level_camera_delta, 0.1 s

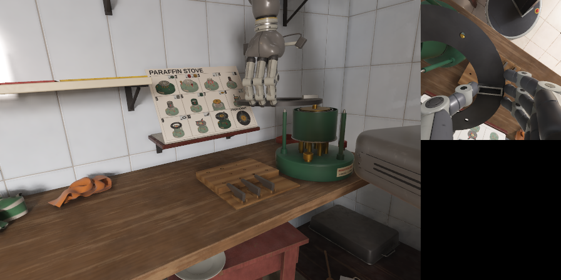R 160 61 685, 2 100 4, -52 4 -85, 47, tips 0 -35 176, 30 32 178, 0 36 178, -30 32 178. Base. Camera 355, -2 25 97, 100 6 0

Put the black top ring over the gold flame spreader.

R530498512502499498485t500520494i500492498m500486497r500492498 B500500500
